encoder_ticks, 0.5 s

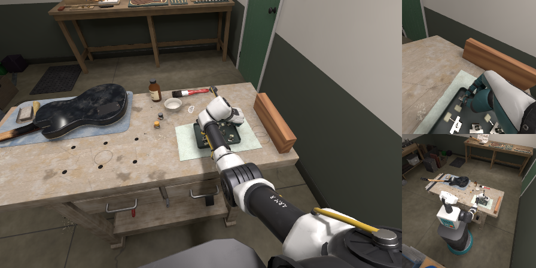R joints 40 2 48 -37 -70 100, 636 -355 40, 35 1 -94, 4 -100 0, 0, tips 15 38 125, 16 57 126, 6 43 69, -9 40 61, -21 40 55. Torso joints 461. Base. Head -18 48. Camera 68 -28 661, 64 -20 -74, -31 -95 0
2505,2073,2596,1630,1250,3191,0,15,38,125,16,57,126,6,43,69,-9,40,61,-21,40,55,461,0,0,2048,1845,2593

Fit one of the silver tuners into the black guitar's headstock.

2487,2081,2715,1662,1180,3112,0,16,45,122,17,50,124,7,43,66,-10,41,58,-21,41,53,461,0,0,2048,1845,2593
